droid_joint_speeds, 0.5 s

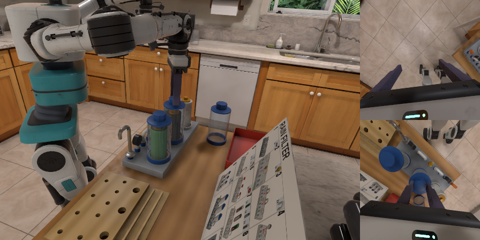R joints 112 60 -106 107 102 -90 -125, 434 -296 208, 0 1 -100, 17 99 1, 43. L joints 118 48 -101 96 -70 98 -120, 460 252 295, 0 0 -100, 21 -98 0, 128. Torso joints 397. Base. Camera 163 -1021 536, 33 82 -47, 93 -35 5

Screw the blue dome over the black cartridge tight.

[0.07, -0.02, -0.09, 0.00, 0.03, 0.03, 2.05, 0.75, 0.00, 0.00, 0.00, 0.00, 0.00, 0.00, 0.00, 0.00, -0.001, 0.000, 0.000, 0.000]
